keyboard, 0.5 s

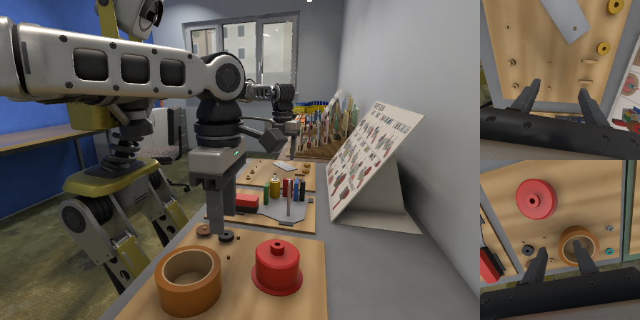R -31 200 341, 0 100 0, -29 0 -96, 44. L 139 238 812, 0 100 0, 90 0 -44, 66. Base. Camera 323, -1 30 95, 100 2 0

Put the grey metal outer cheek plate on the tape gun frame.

L> d28 f15 w104 q41
